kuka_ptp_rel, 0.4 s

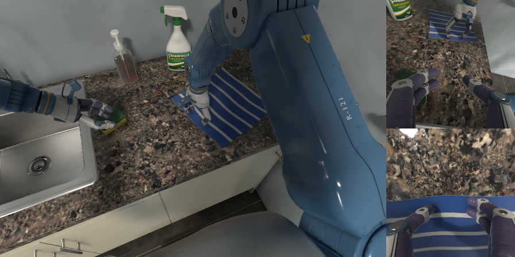R joints 125 0 91 -1 -33 -17, 583 -229 17, 2 0 -100, 95 30 2, 60, tips 0 -39 145, 12 38 146, -12 38 146. L joints 126 1 82 55 -63 -25, 599 61 127, -6 -73 -68, -97 -11 20, 45, tips 0 31 145, 12 -30 146, -12 -30 146. Torso joints 790. Camera 146 -28 631, 52 -22 -82, -38 -92 1

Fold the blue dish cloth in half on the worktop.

R: PTP_REL {A1 -0.06, A2 0.01, A3 -0.10, A4 0.00, A5 -0.06, A6 -0.01}
R: GRIP(49.1)
R: SET_thumb({thumb_x 0.0, thumb_y 6.3, thumb_z -0.1})
R: SET_index({index_x 0.0, index_y -6.7, index_z 0.0})
R: SET_middle({middle_x 0.0, middle_y -6.8, middle_z 0.0})
L: PTP_REL {A1 -0.06, A2 -0.01, A3 -0.10, A4 -0.02, A5 -0.03, A6 0.06}
L: GRIP(44.8)
